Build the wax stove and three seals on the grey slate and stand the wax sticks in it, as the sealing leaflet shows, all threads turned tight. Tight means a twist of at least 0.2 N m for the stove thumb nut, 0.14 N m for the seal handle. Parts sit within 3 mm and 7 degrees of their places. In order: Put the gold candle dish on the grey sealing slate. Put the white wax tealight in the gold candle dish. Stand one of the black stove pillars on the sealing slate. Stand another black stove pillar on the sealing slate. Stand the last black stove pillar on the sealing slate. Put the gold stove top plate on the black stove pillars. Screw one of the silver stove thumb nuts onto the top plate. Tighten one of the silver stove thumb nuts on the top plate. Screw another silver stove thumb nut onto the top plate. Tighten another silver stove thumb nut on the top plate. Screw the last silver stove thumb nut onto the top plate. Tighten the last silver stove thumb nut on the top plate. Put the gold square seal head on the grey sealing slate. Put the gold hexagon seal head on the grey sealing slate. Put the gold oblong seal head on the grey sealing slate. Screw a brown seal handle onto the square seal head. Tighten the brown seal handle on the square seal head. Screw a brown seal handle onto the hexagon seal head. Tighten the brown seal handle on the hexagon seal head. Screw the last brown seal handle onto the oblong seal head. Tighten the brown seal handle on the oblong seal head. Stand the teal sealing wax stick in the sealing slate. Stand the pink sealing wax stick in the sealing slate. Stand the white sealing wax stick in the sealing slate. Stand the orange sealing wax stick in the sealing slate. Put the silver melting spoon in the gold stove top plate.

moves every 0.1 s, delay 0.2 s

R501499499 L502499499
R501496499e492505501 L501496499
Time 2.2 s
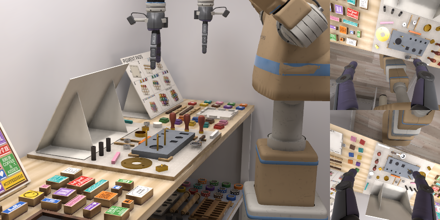C514 R537545690501600500490500400126t500426646i500574647e564466738 L493548614500600500510500600126t500575646i500426647e537470577

R501489499e483508504 L501489499e500491502
R501481499e479504504 L501481499e501482502
R502476499e485493501 L502475499e501477502
R502475499e493484499 L502475499e501477502
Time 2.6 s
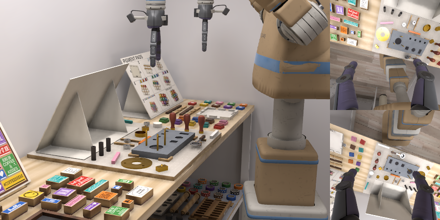C514 R537541690501600500490500400126t500426646i500574647e559467739 L493544614500600500509500600126t500575646i500426647e537466577

R502481499e497482499 L502481499e500482502
R501489499e498489499 L502489499e499490502
Le499498502
hold
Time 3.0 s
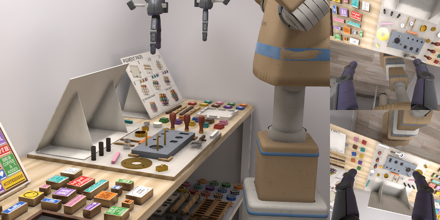C514 R537534690501600500490500400126t500426646i500574647e558461739 L493536614500600500510500600126t500575646i500426647e538457577

R502498499 L501499499
hold
hold
B501496495
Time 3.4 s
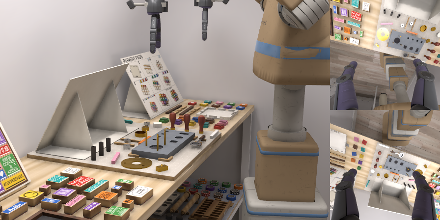C514 R537534690501600500490500400126t500426646i500574647e558461739 L493536614500600500510500600126t500575646i500426647e538457577

B502488483
B503478468
B504467453
B506458441
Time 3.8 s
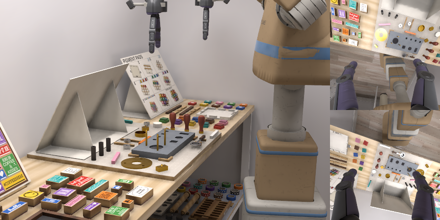C514 R539533696501600501486501401126t500426646i500574647e563461746 L492536623500600501514499599126t500575646i500426647e535457585

B506452432
B506447425
B506446424
B506446425
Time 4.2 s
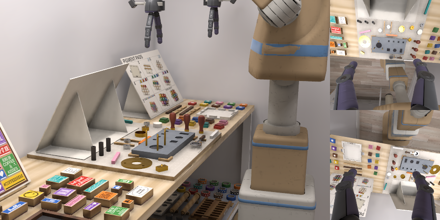C514 R552534728501600500468500405126t500426646i500574647e584461771 L492536664500600500532500595126t500575646i500426647e527457618

B506450430
B506456438
B505465450
B503474464
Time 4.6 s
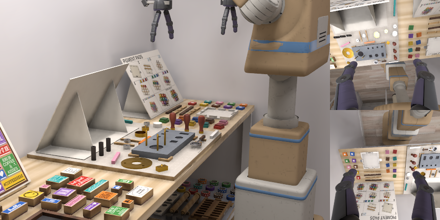C514 R575534760500600499448500415126t500426646i500574647e612461792 L502536711500600499552500585126t500575646i500426647e525457654

B502485480
hold
hold
hold
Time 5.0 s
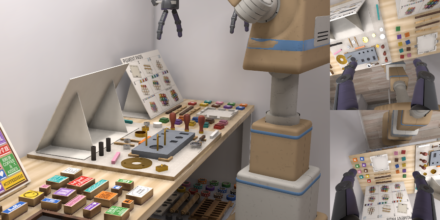C514 R581534766500600500443500418126t500426646i500574647e622461798 L506536721500600500556500583126t500575646i500426647e526457666

hold
hold
hold
hold
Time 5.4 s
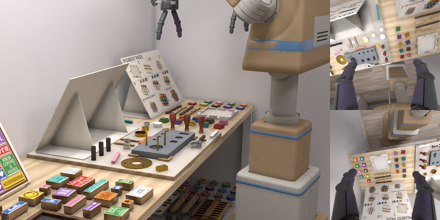C514 R580534766501600500443500417126t500426646i500574647e623461799 L505536720500600500556500583126t500575646i500426647e527457667

hold
L498505495500499500500t500495500i500506500
L494514491500497500500t500488500i500512500
L488527485500494500500t500488500i500512500
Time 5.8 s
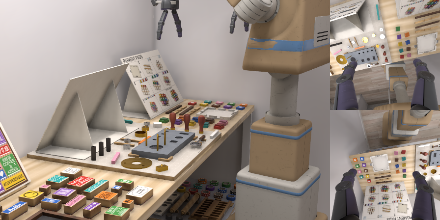C514 R580534766501600500444500417126t500426646i500574647e622461799 L505537720500600500556500583126t500573646i500427647e526458666

L483539479500492500500t500490500i500511500
L479549475501489500500t500493500i500511500
L477552473501489500500t500495500i500511500e466534484
L477554472500488501500t500495500i500511500e466542483
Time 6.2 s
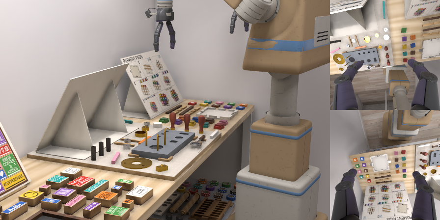C514 R580534766501600500444500417126t500426646i500574647e622461799 L498552713501600500546500589100t500559646i500443647e516465661

L477553472500488501500t500494500i500511500e471542484
L477554472500488501500t500493500i500511500e476542485
L477553473500489501500t500492500i500511500e480543485
L479553474500490501500t500492500i500505500
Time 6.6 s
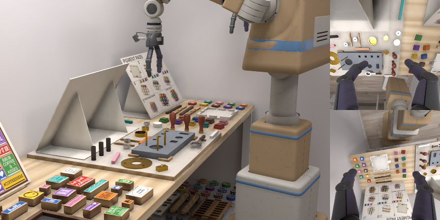C514 R580534766501600500444500417126t500426646i500574647e622461799 L488575702501600500530500595080t500552646i500456647e504481654

L480553476501490501500t500492500i500505500e488543489
L484551481501492501500t500492500e492543493
L489548486501494501500t500493500e496539499
Re498501500 L493543491500496501500t500496499i500512498e500535505
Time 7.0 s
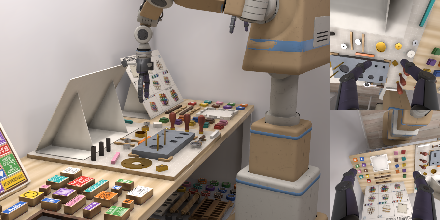C514 R580534766501600500444500417126t500426646i500574647e623461799 L479600692500600500516500599061t500541646i500463647e498499650

L497535497t500497500i500500499e503531506
L501528499t500499500i500498500
L501517500
L501512499
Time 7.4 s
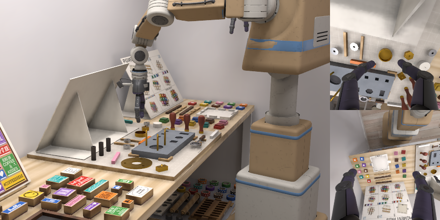C514 R580534766501600500444500417126t500426646i500574647e622461799 L477613690500600500513500599054t500537646i500466646e499511651

L501506500
L502503500
hold
hold
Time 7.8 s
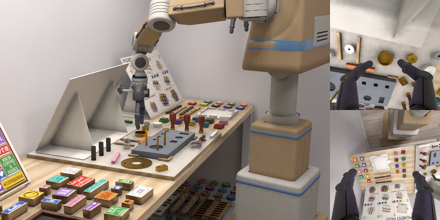C514 R580534766501600500444500417126t500426646i500574647e622461799 L477618690500600500514500599057t500537646i500464647e499514652

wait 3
L502497499
L502496499
hold
hold
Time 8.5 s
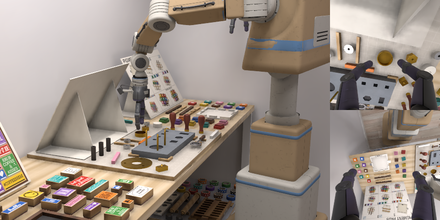C514 R580534766501600500444500417126t500426646i500574647e622461799 L477617690500600500514500599057t500537646i500464647e499514651

hold
L502505499
L502512499
L503516499
L503516499
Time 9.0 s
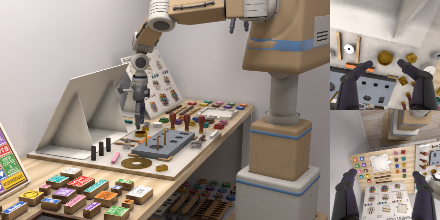C514 R580534766501600500444500417126t500426646i500574647e622461799 L477619690500600500514500599057t500537646i500464647e499516652

L502512500
L502508499
hold
hold
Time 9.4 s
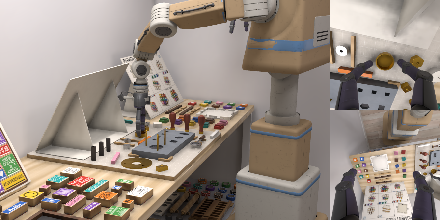C514 R580534766501600500444500417126t500426646i500574647e622461799 L478625690500600500514500599057t500537646i500464647e501520654

hold
Lt500495500i500505500
hold
Lt500495500i500505500
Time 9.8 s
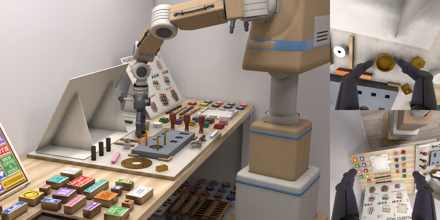C514 R580534766501600500444500417126t500426646i500574647e622461799 L478625690500600500514500599053t500535646i500465647e501520654

Lt500495500i500505500
Lt500495500i500505500
Lt500495500i500505500
Lt500498499i500503499
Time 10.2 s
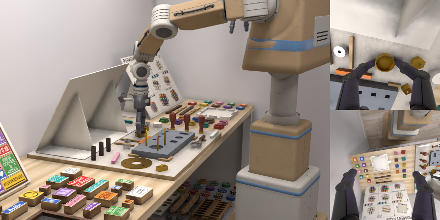C514 R580534766501600500444500417126t500426646i500574647e622461799 L478625690500600500514500599043t500529647i500470647e501520654

Lt500494498i500509498
Lt500490497i500515496
Lt500488497i500517495
L502496499t500488497i500517495
L502490499
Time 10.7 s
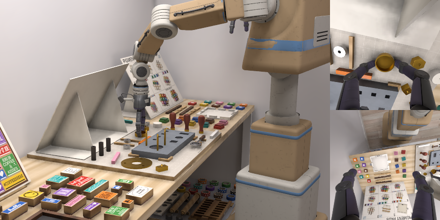C514 R580534766501600500444500417126t500426646i500574647e622461799 L478625690500600500514500599040t500529646i500472646e501520654

L503483492500501500500
L506478481500502500500
L511476467500504500500
L514473454500507500500
